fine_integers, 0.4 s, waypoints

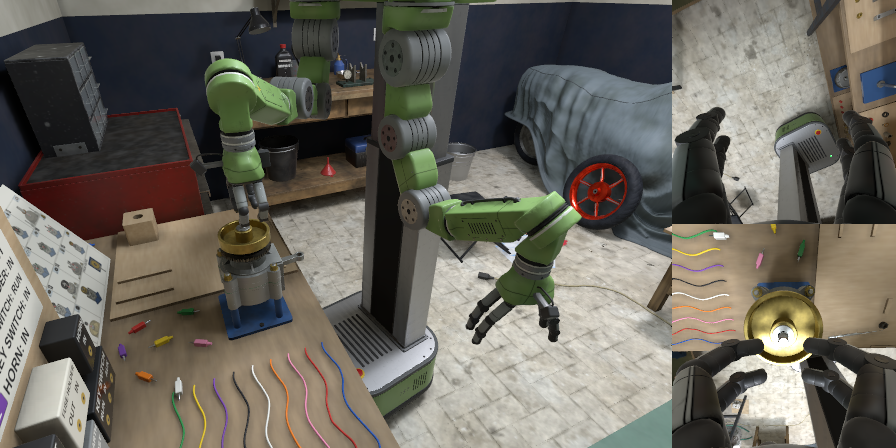R 469 168 249, 0 0 -100, -17 -98 0, 38, tips 18 -27 131, 18 27 131, -18 27 130, -18 -27 130. L 114 573 70, 0 0 -100, 85 -53 0, 126, tips 18 74 147, 18 -74 147, -18 -74 147, -18 74 147. Base. Camera 693 832 645, -47 -71 -52, -83 55 -1
46876,16816,24892,-31296,2727,42,3811,1849,-2694,13087,1842,2717,13070,-1842,2651,13023,-1842,-2681,13033,11427,57290,6983,-27422,-15298,-55,12610,1842,7399,14658,1842,-7407,14654,-1842,-7407,14654,-1842,7407,14654,0,0,0

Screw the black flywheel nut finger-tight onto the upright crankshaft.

41615,13267,24226,-31297,2725,29,2866,1849,-2225,12893,1842,1976,12867,-1842,1963,12821,-1842,-1995,12831,11423,57305,6972,-27414,-15294,-62,12610,1842,7402,14657,1842,-7410,14652,-1842,-7410,14652,-1842,7410,14652,1,0,4
